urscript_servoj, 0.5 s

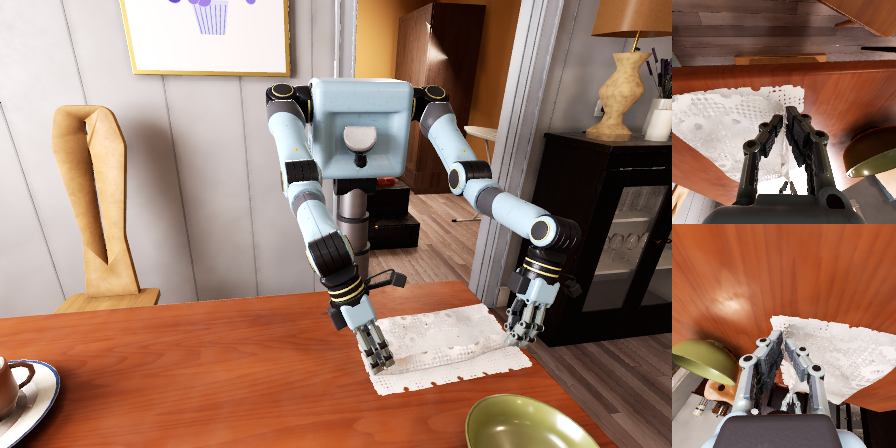R joints 61 -5 29 20 -71 85, 712 -102 43, 25 38 -89, -96 -3 -28, 3. L joints 59 1 35 16 -82 -93, 690 185 39, 16 -27 -95, 99 -1 17, 3. Torso joints 407. Camera 1191 -276 527, -91 16 -38, 17 99 2
servoj([1.0705, -0.0810, 0.5006, 0.3541, -1.2437, 1.4794]) # right
rq_move(248) # right
servoj([1.0302, 0.0098, 0.6106, 0.2857, -1.4256, -1.6316]) # left
rq_move(247) # left
set_torso([0.407])

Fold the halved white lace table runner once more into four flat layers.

servoj([1.0466, -0.0806, 0.5329, 0.3543, -1.2410, 1.4766]) # right
rq_move(241) # right
servoj([1.0343, 0.0095, 0.5940, 0.2859, -1.4128, -1.6349]) # left
rq_move(241) # left
